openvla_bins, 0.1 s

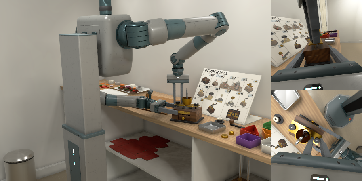R 254 65 1927, 3 97 23, -99 0 14, 29. L 263 118 1935, 87 17 -46, -48 21 -85, 100. Base. Camera 607, -3 -97 -22

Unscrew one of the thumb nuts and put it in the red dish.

128 128 128 130 169 137 58 128 128 128 128 128 128 179 128 128 128
